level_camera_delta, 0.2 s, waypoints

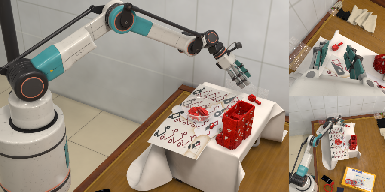R 448 1063 1772, 68 71 -18, -26 0 -96, 60. Camera 1449, 0 55 84, 100 1 0

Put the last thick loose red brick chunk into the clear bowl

R509509499500499500500
